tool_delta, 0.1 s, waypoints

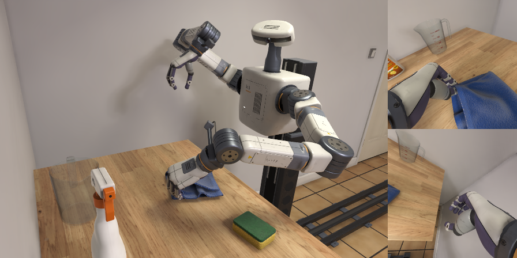R -41 254 1075, 0 100 0, -98 0 -22, 32, tips 15 23 125, 21 70 125, 4 70 125, -13 71 122, -28 73 109. L -25 475 708, -10 91 40, 97 0 25, 0, tips 16 -37 126, 23 -50 126, 4 -50 126, -13 -47 122, -28 -49 110. Camera 521, 2 38 93, 100 -4 0

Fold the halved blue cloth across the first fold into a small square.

R500500501500500499499t500500500i500500500m500500500r500500500l500500500 L510494499500499500500t501477491i497512495m500507497r500499500l500500500
